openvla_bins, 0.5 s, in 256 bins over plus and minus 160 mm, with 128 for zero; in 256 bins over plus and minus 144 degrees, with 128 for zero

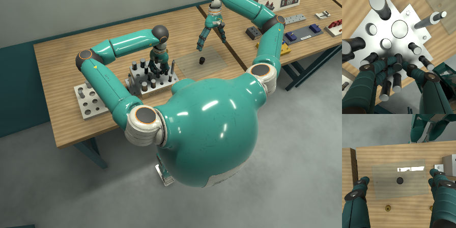R 211 -363 1009, 6 70 71, -91 34 -25, 126, tips 0 -75 146, 12 74 147, -12 74 147. L -64 -220 1004, -8 44 89, 94 34 -8, 10, tips 0 14 145, 12 -13 146, -12 -13 147. Base. Camera 1771, 8 -44 -89

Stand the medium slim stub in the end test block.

128 128 128 128 128 128 255 128 128 128 128 128 128 128 128 128 127 131 134 128 128 128 0 128 133 130 128 125 129 128 124 129 128 128 128
